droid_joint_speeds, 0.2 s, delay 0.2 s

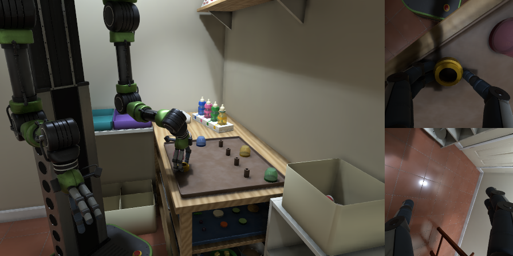R joints 14 -11 117 0 -103 0, 471 -320 907, 66 -17 -73, 71 -18 68, 126, tips 0 -75 146, 12 74 147, -12 74 147. L joints -14 -6 100 -39 -107 -76, 404 209 825, 0 0 -100, -13 99 0, 48, tips 0 33 146, 12 -33 147, -12 -32 147. Torso joints 696. Base. Camera 994 -642 1350, -51 80 -32, 84 54 0

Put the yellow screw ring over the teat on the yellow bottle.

[0.00, 0.00, 0.00, 0.00, 0.00, 0.00, 0.00, 0.000, 0.000, 0.000, 0.000, 0.000, 0.000, 0.000, 0.000, 0.000, 0.01, 0.00, 0.14, -0.03, -0.10, -0.10, 0.76, 0.000, 0.000, 0.000, 0.000, 0.000, 0.000, 0.000, 0.000, 0.000, 0.000, 0.000, 0.000, 0.00]
